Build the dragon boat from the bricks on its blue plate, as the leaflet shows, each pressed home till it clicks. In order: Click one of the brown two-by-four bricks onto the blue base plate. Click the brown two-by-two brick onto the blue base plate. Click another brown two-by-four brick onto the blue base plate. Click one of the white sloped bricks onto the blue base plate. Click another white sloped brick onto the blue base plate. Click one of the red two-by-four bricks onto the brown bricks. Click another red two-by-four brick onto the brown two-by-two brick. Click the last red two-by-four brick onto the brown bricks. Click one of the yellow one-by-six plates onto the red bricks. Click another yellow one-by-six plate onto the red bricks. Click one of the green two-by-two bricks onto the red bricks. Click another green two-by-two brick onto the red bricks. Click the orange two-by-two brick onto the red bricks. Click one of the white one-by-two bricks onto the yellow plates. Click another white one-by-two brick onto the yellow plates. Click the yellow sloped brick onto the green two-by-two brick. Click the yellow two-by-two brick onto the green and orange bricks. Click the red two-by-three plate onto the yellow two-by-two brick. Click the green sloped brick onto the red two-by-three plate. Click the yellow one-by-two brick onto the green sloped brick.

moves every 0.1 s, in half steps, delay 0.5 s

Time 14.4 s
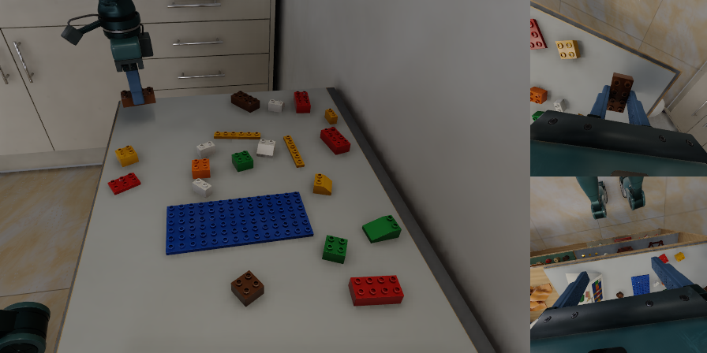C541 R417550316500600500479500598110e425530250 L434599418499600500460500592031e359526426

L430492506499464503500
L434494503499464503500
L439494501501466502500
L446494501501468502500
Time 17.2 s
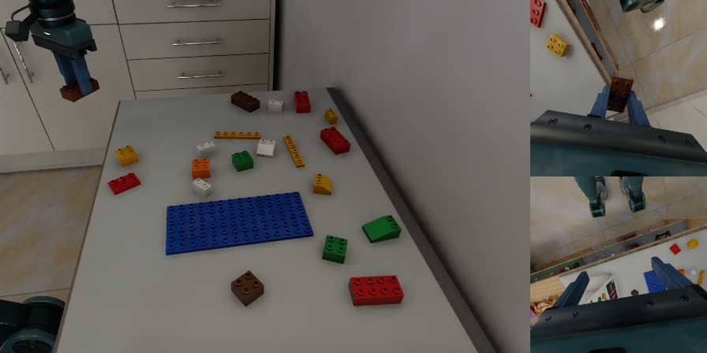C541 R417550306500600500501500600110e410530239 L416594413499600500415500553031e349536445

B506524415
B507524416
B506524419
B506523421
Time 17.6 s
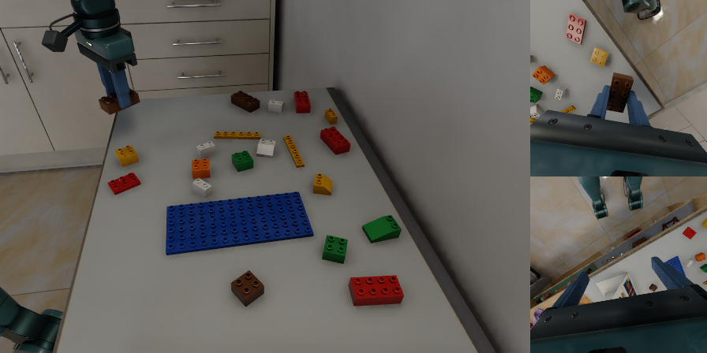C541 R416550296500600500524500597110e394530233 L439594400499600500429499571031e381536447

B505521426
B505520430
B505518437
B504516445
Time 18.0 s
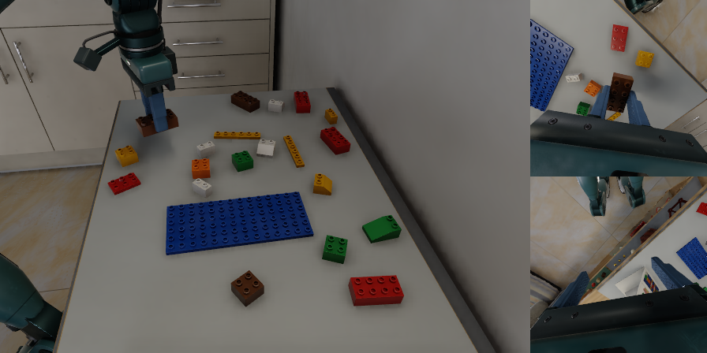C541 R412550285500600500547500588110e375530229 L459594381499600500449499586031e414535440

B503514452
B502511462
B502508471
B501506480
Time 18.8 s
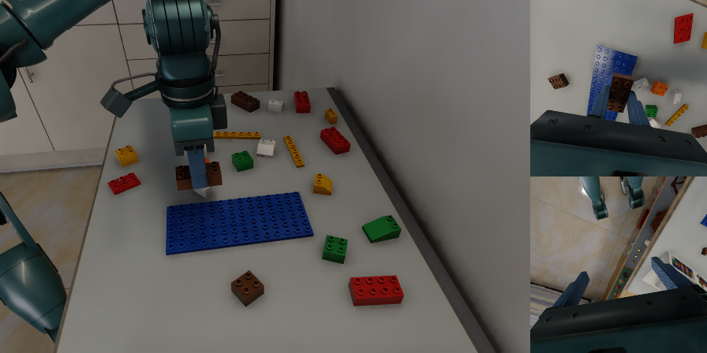C541 R403550274500600500572500569110e350530232 L478594349499600500478500598031e454536420

hold
L500512500
L500526500
L500538500
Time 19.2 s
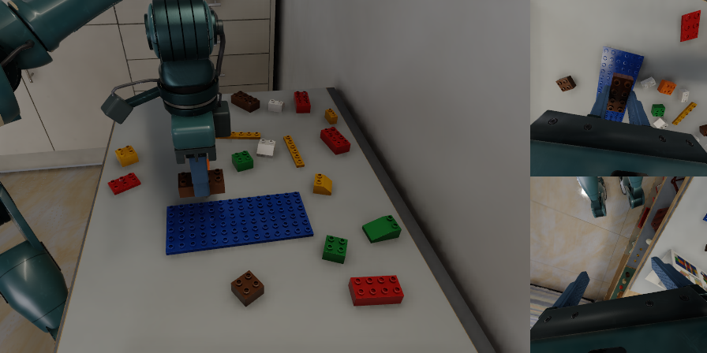C541 R402550273500600500573500568110e349530233 L479594348499600500480500598031e456536419

L500544500
L500548500
L501546497
L504538499
L502530499
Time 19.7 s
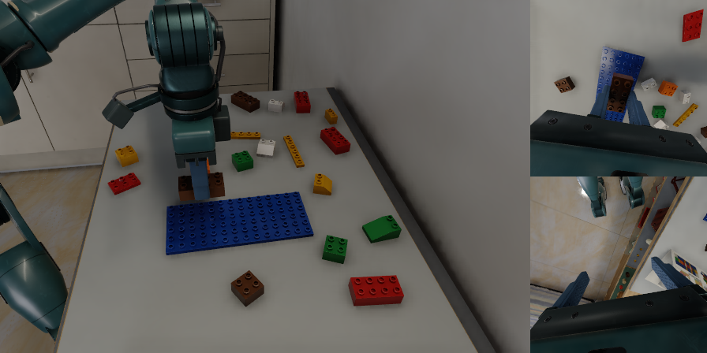C541 R402550273500600500573500568110e349530233 L479598348499600500480499598031e457537419

L500518500
hold
hold
L500500500
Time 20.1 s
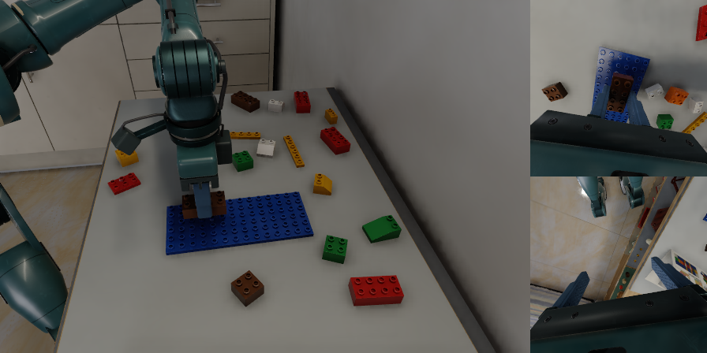C541 R402550273500600500573500568110e349530233 L479608347499600500480499598031e459540418

hold
L500504500
L499508498500502500500
L499508498
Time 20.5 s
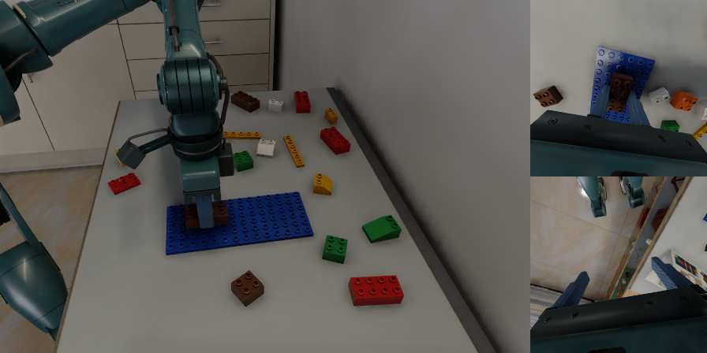C541 R402550273500600500573500568110e349530233 L479611347499600500480500598031e459541418

L500506500
L498506501
L498508501
L498508501
L498510501
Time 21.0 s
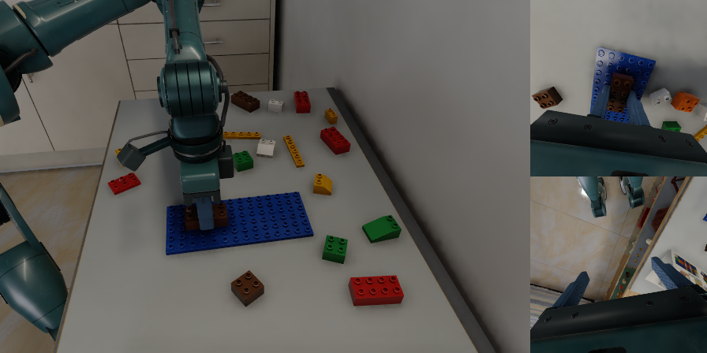C541 R402550273500600500573500568110e349530233 L479612347499600500481500598031e459541418

L498512501
hold
hold
L498514501
L498516501
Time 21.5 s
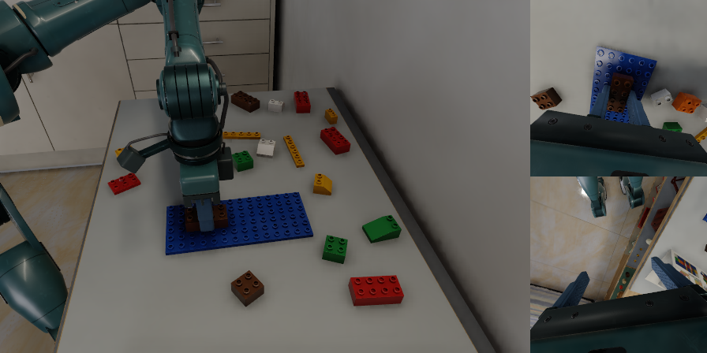C541 R402550273500600500573500568110e349530233 L479612347500600500481500598031e459541418

L498520501
L498522501
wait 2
L496510499
L496504499
L496500499
L498496501
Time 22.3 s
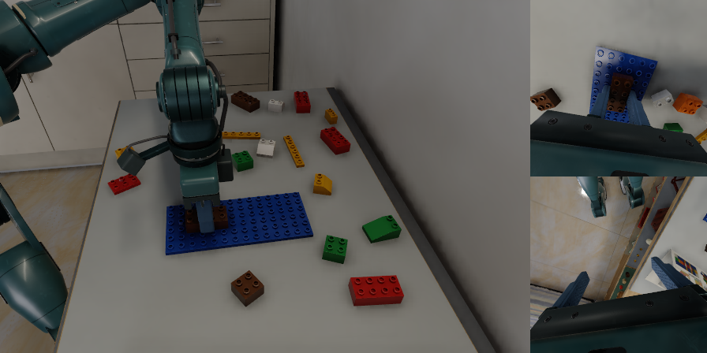C541 R402550274500600500573500568110e349530233 L479613347500600500481500598031e460542418

hold
hold
L500498500
hold
hold
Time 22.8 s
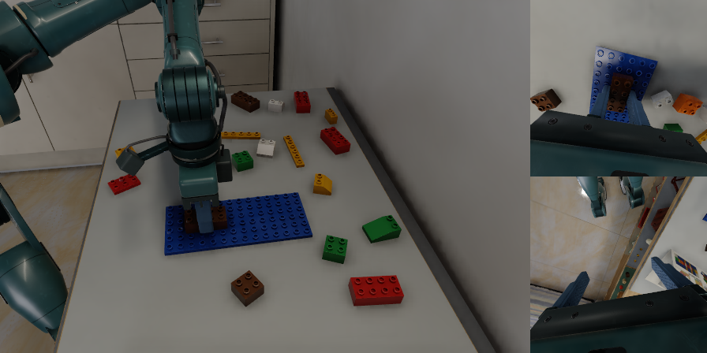C541 R402550273500600500573500568110e349530233 L478613347500600500481500598031e459542418

L500502500
L500504500500500500522
hold
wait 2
L500498500
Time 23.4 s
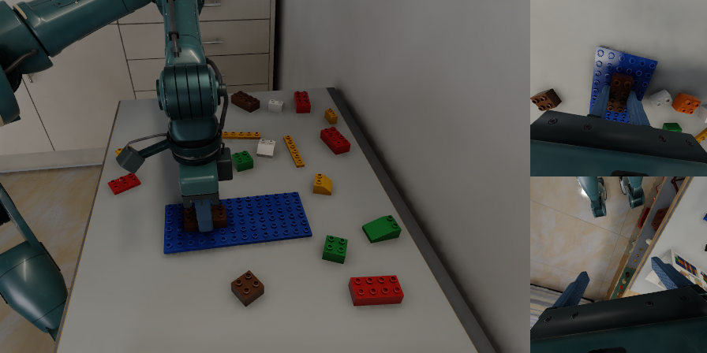C541 R402550273500600500573500568110e349530233 L478613347499600500481500598031e459542418

L500486500
L502470499500500500508
L502454499
L500448500
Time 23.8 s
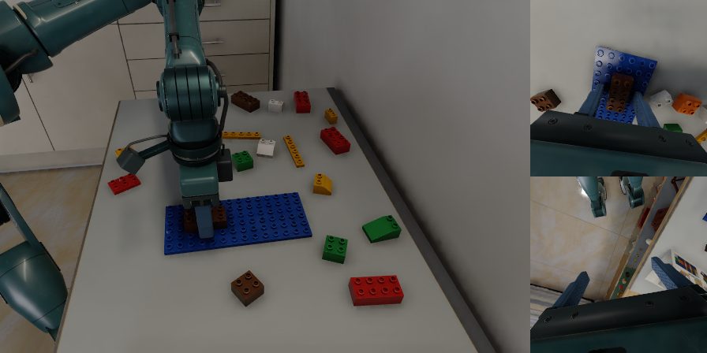C541 R402550273500600500573500568110e349530233 L478613347499600500481500598053e459542418

L500464500
hold
hold
hold
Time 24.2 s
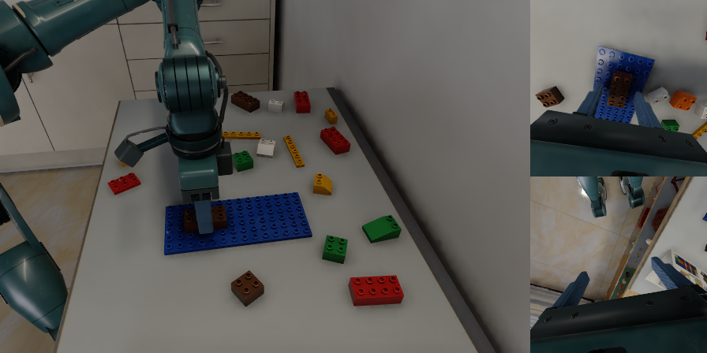C541 R402550273500600500573500568110e349530233 L479607347499600500481500598061e459540418

hold
hold
L510502484500490500505
L521502468500480500500
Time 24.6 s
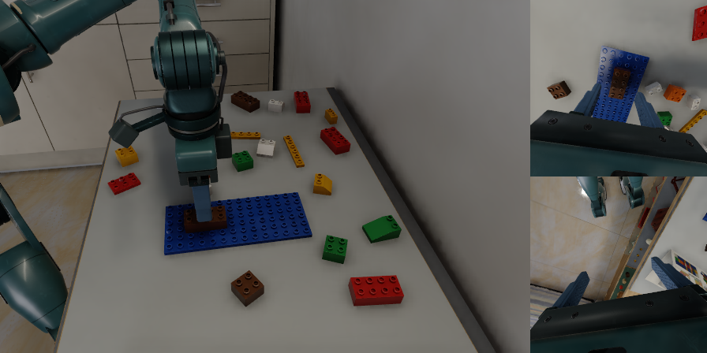C541 R402550273500600500573500568110e349530233 L479603347499600500481500598061e458539419

L530504450500472500497
L535502440500468500500
L540504430500466500500
L544504427499464498500
L542506428497464499500
L537504433497468499500
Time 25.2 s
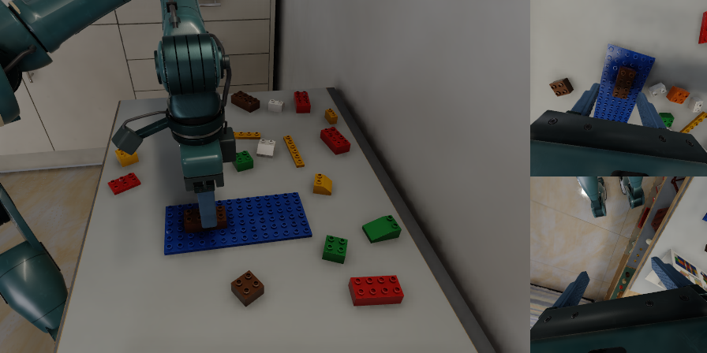C541 R402550273500600500573500568110e349530233 L481603343499600500472499596065e460532411

L533504445498470501500
L526502458498476501500
L515502476499484498500
L506500492499494498500
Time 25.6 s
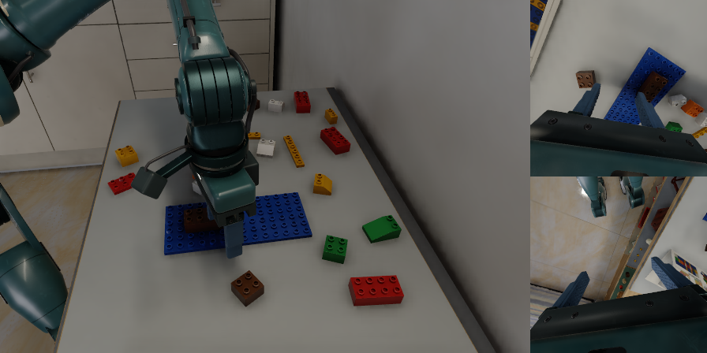C541 R402550273500600500573500568110e349530233 L490604329499600501449499586063e464524392

hold
hold
L500506500
L499514503
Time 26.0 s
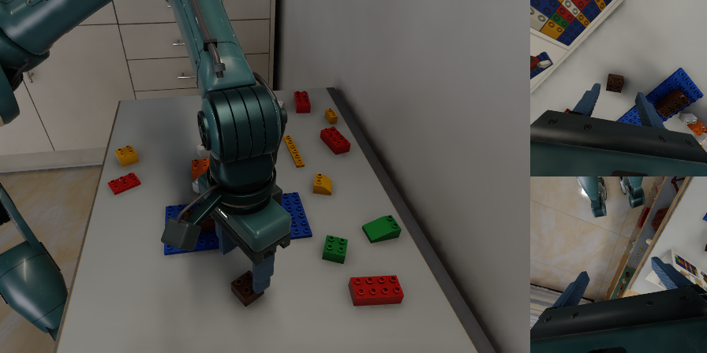C541 R402550273500600500573500568110e349530233 L496605318499600500434499575063e466524381

L499524503
L499528503500502500500
L499528503
L498526501
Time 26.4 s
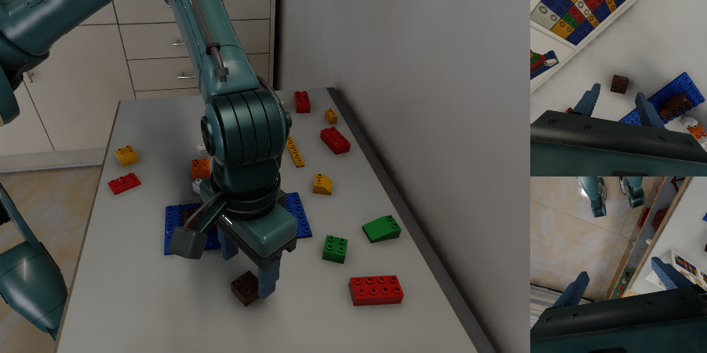C541 R402550273500600500573500568110e349530233 L496605318499600500433500574063e466524381

L500522500
L500518500
L500512500
hold
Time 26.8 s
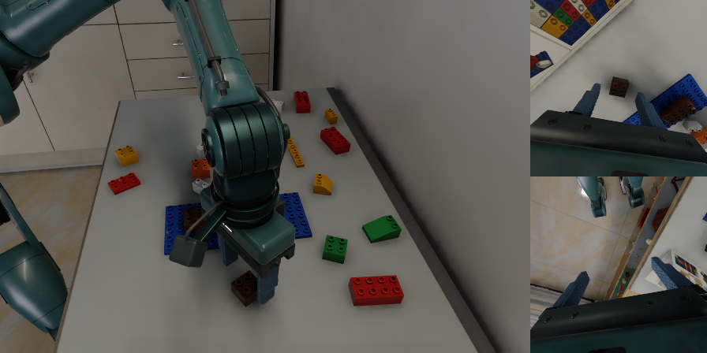C541 R402550273500600500573500568110e349530233 L496610318499600500433500574063e467525380

hold
L500498500500500500460
L500498500500500500460
L500500500500500500463
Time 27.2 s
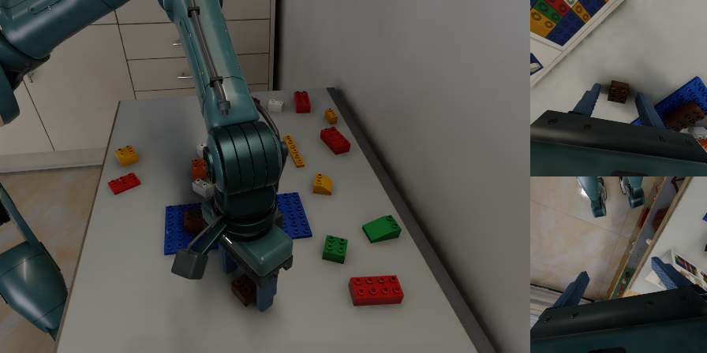C541 R402550273500600500573500568110e349530233 L496614318499600500433500574063e468527380

hold
hold
hold
hold
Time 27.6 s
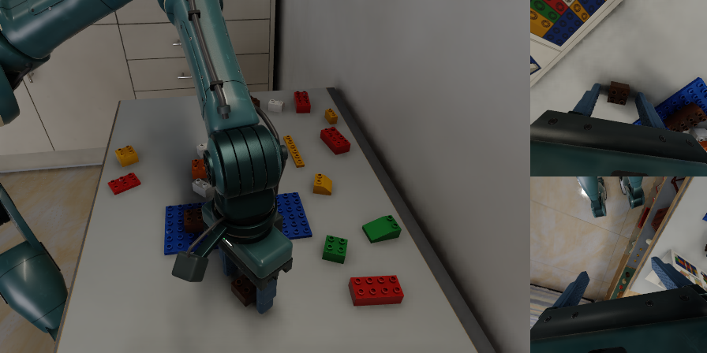C541 R402550273500600500573500568110e349530233 L496614318499600500433500574055e468527380

hold
L500484500
L500468500500504500500
L499452504500514500500
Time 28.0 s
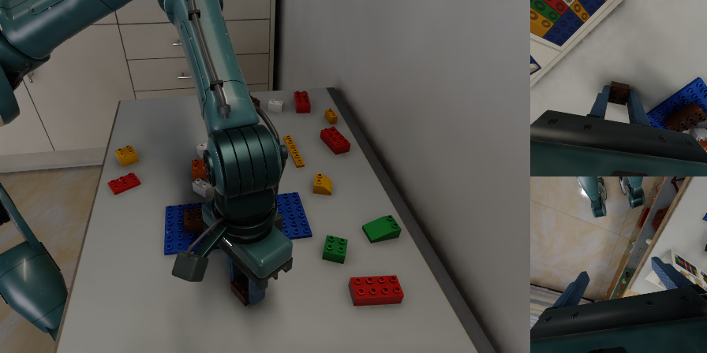C541 R402550273500600500573500568110e349530233 L496614318499600500433500574031e468527380

L499450515500522500500
L496460539500530500500
L491480564500534500500
L490494579500534500500
L486500580501534502500
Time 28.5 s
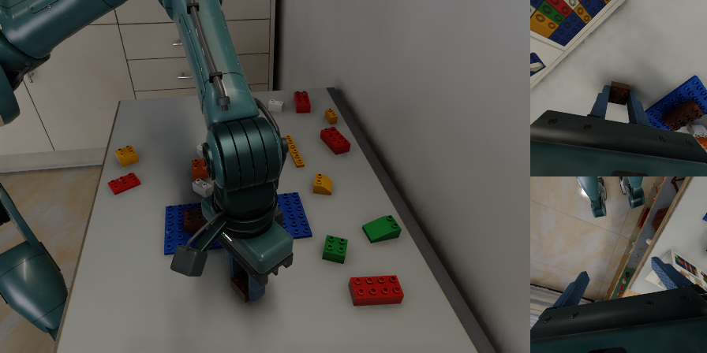C541 R402550273500600500573500568110e349530233 L495610318499600500435500576031e467525381

L488500580503534501500
L489502575502532499500
L489514564502524499500
L491526549502516499500
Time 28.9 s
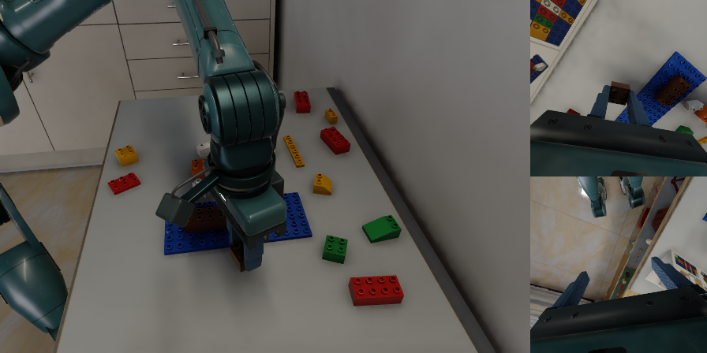C541 R402550273500600500573500568110e349530233 L494603328500600499453500588031e465526396

L495534529503508501500
L497534511
L499524503
hold
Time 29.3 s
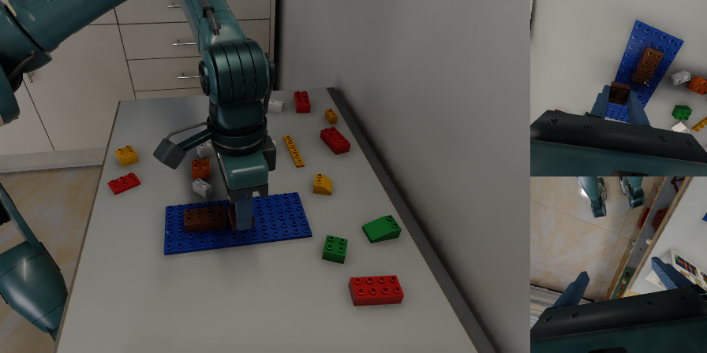C541 R402550273500600500573500568110e349530233 L492603344500600499475501597031e461536413

hold
hold
L496502501
L494502502500502500500
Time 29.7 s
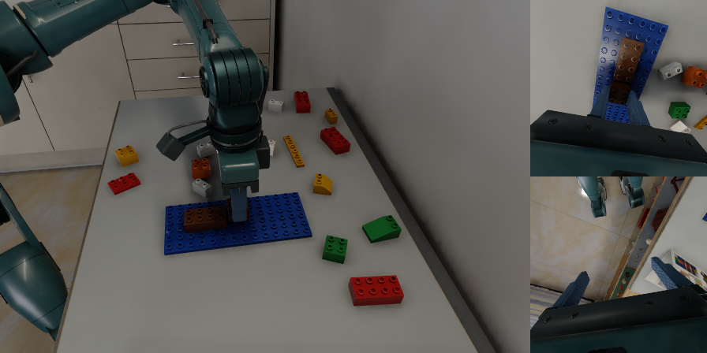C541 R402550273500600500573500568110e349530233 L491610349499600501480499598031e461541416

L495502504
L499502503
L498504501
L498506501
L500508500
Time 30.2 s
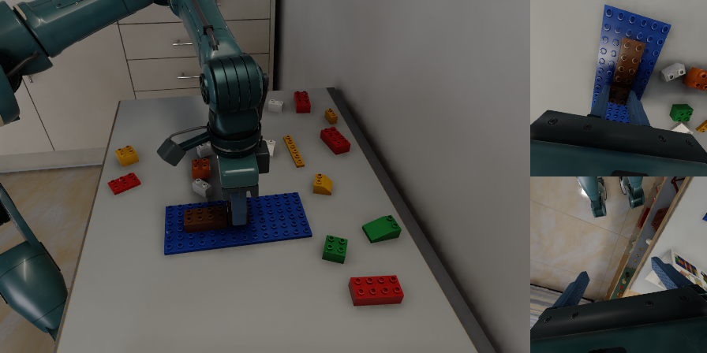C541 R402550273500600500573500568110e349530233 L490611349499600500480499598031e461542416

L500508500
hold
L500508500
hold
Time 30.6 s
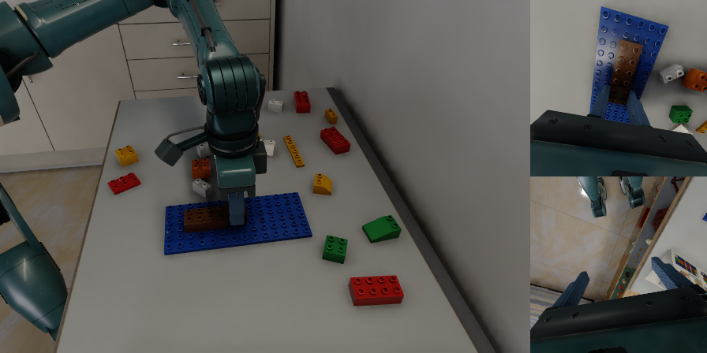C541 R402550273500600500573500568110e349530233 L490611349499600500481499598031e461543417

hold
L501504497
L501502497
L501504497
L500506500
hold
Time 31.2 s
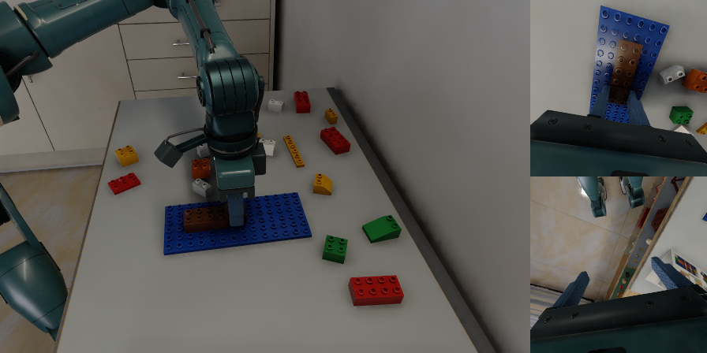C541 R402550274500600500573500568110e349530233 L490612350499600500481500598031e461543417

hold
L500510500
L500516500
L500518500
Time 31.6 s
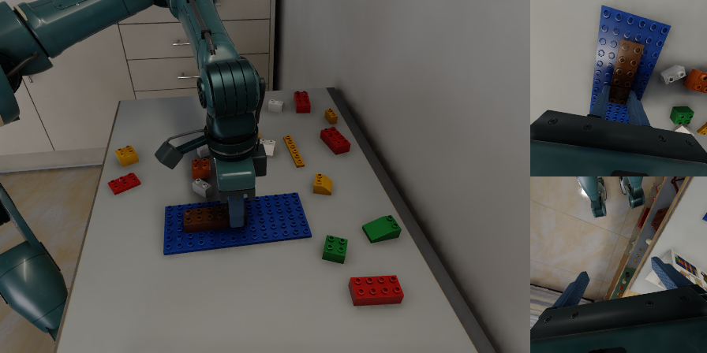C541 R402550273500600500573500568110e349530233 L490612349499600501481499598031e461542416

L500518500
L500518500
hold
hold
L500512500
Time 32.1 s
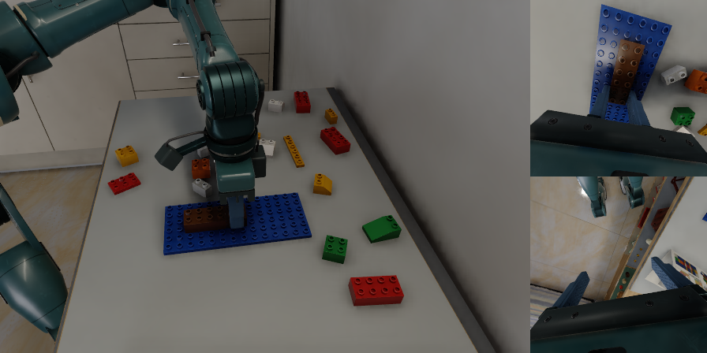C541 R402550273500600500573500568110e349530233 L490613349499600500481499598031e461542416

L502504499
L502500499
L502494499
hold
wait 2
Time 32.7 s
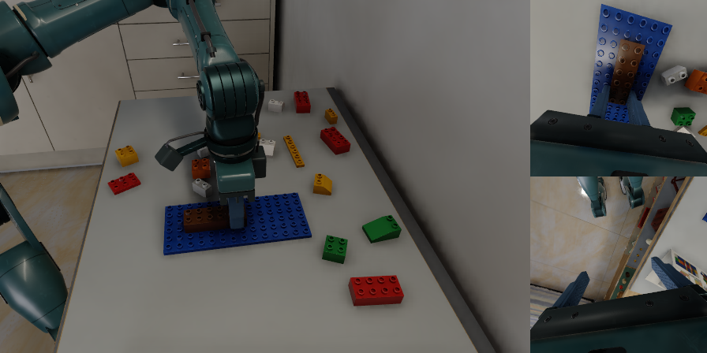C541 R402550273500600500573500568110e349530233 L490613349499600501481499598031e461542416

L500502500
L501506502500500500521
hold
L500502500
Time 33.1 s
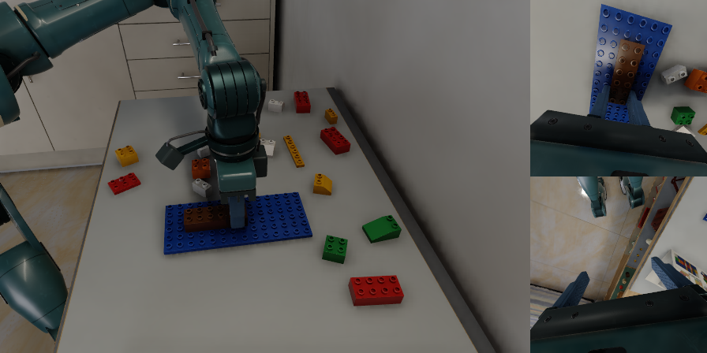C541 R402550273500600500573500568110e349530233 L490612349499600500481499598031e461542416

hold
hold
hold
L500498500
L498484501
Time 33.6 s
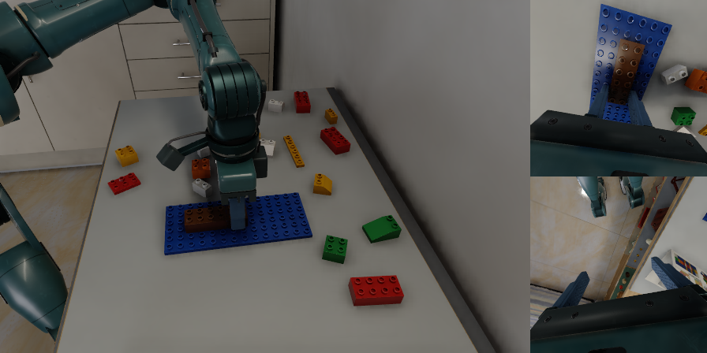C541 R402550273500600500573500568110e349530233 L490613349499600501481499598044e461542416

L498468501
L498452501
L500450500
L500466500
L501488502500500500500
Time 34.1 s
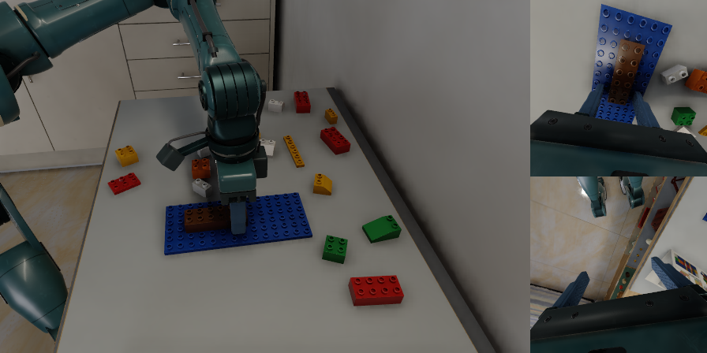C541 R402550273500600500573500568110e349530233 L490612349499600501481499598052e461542416

hold
L500502500
L499500503500500500511
L499500517500506500500
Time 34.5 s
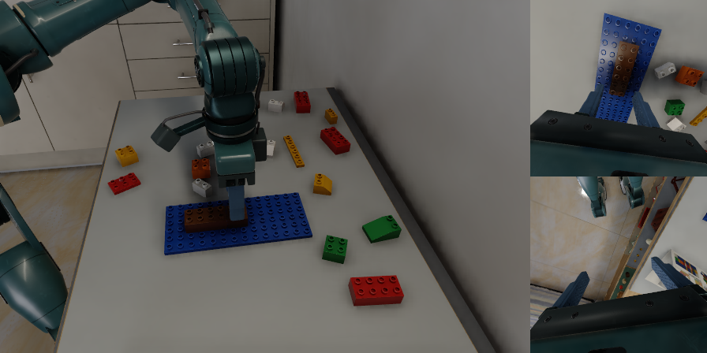C541 R402550273500600500573500568110e349530233 L490603349499600500481500598052e459540417

L500502532500512500500
L500502540500516500500e486544534
L499500542500516500500e476506529
L500498544500516500500
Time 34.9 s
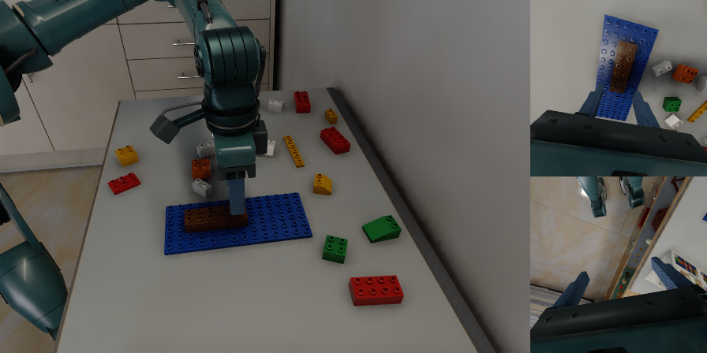C541 R402550273500600500573500568110e349530233 L490603349499600500481500598052e459540417

L501500561502518499500
L501502575502520499500
L499502587500522500500
L499502593500526500500
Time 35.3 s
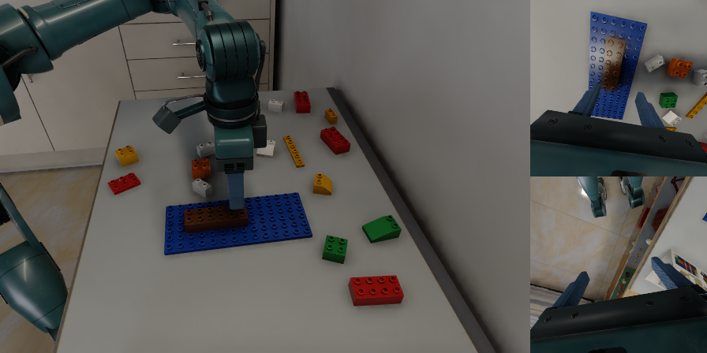C541 R402550274500600500573500568110e349530233 L490603356499600500489500599063e456547424

L498504597500526500500
L499504599501528502500
L498502604501528502500
L499500606502528499500
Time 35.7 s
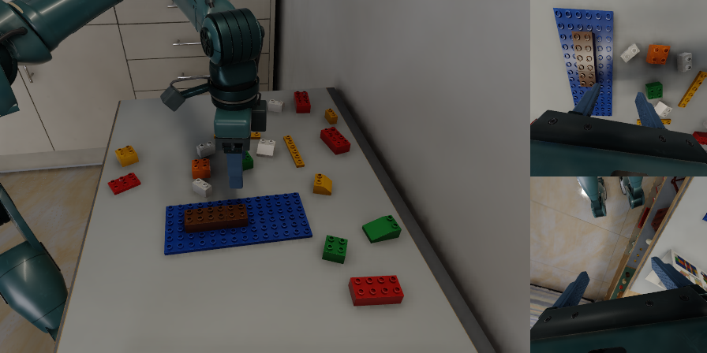C541 R402550273500600500573500568110e349530233 L490603369500600500503500600063e445535430

L499500606502528499500
L498500604502528499500
L497502600502528499500
L497502595502526499500
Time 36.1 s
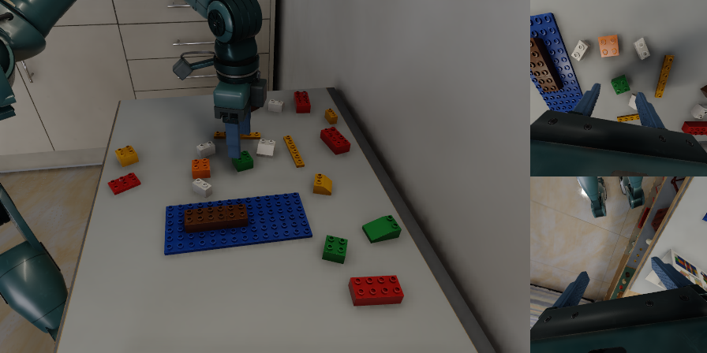C541 R402550273500600500573500568110e349530233 L490604390499600500522500597063e432529436

L498504591501526502500
L500506584501524502500
L501506573500522500500
L500502565502522499500
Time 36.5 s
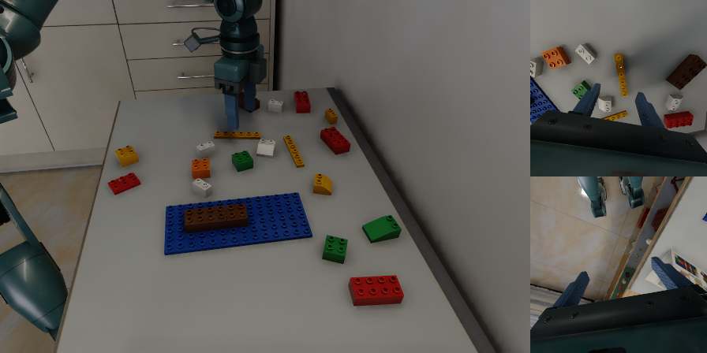C541 R402550273500600500573500568110e349530233 L490604411500600500541500591063e422529440

L501500554502520499500
L502500544502516499500
L502500525
L501500508
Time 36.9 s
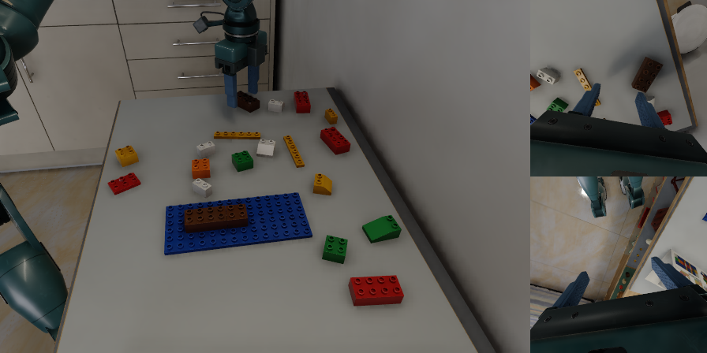C541 R402550273500600500573500568110e349530233 L490605430499600500557500582063e418532442

L500500500500500500500
hold
hold
L501508497
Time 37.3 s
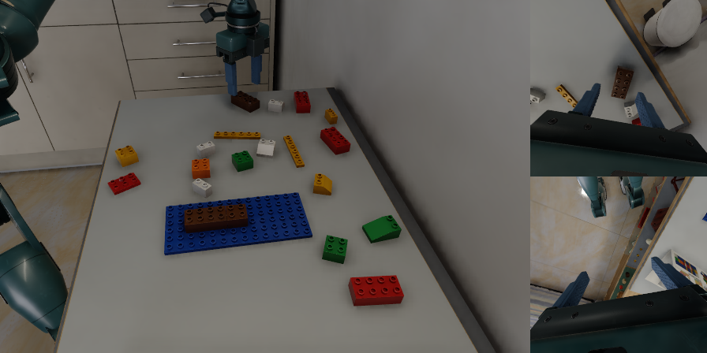C541 R402550273500600500573500568110e349530233 L490605440500600501567500574063e416533443

L501514497500498500500
L501522497
L499524498500498500500
L499528498
L499528498
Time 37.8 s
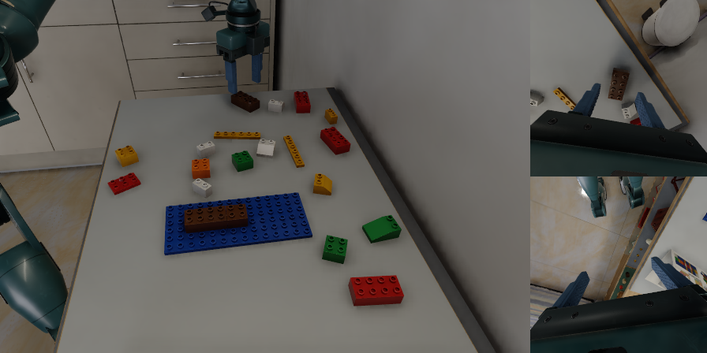C541 R402550273500600500573500568110e349530233 L490605441500600501567500574063e416533443

L499526498
L500518500
L500510500
hold
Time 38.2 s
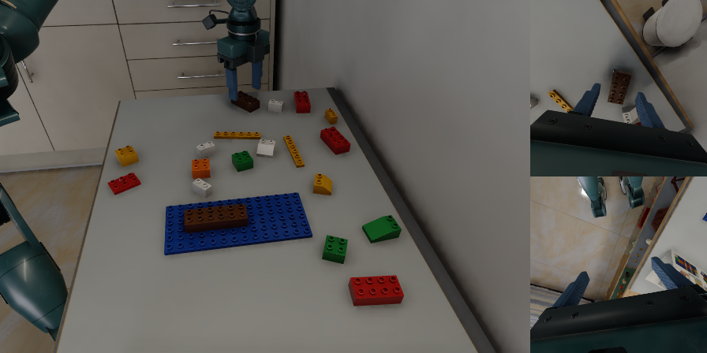C541 R402550273500600500573500568110e349530233 L490610440500600501566500575063e418535444

hold
L500500500500500500460
L500500500500500500460
L500500500500500500465
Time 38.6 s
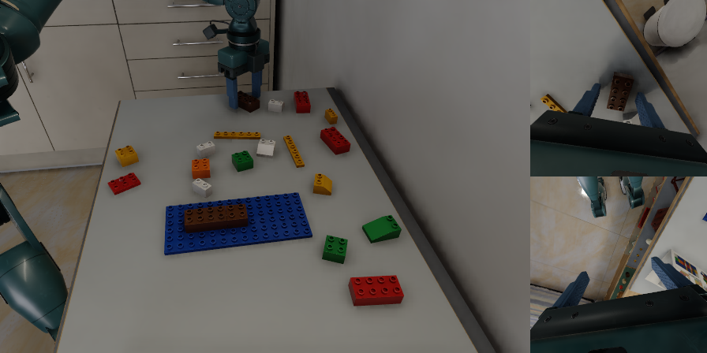C541 R402550273500600500573500568110e349530233 L490614440500600501566500575063e419536444

hold
hold
hold
hold
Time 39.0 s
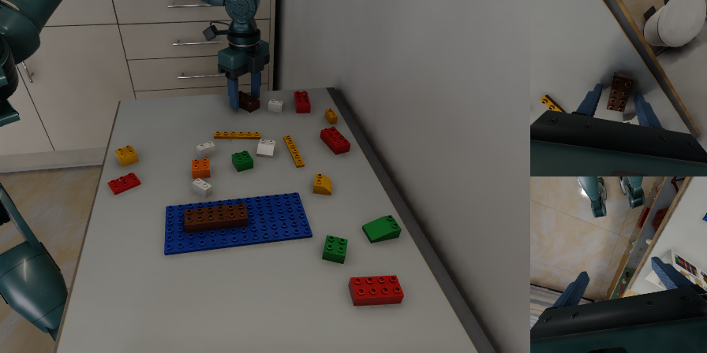C541 R402550273500600500573500568110e349530233 L490614440500600501566500575047e419536444

hold
L500484500
L500470500
L499458498500498500500
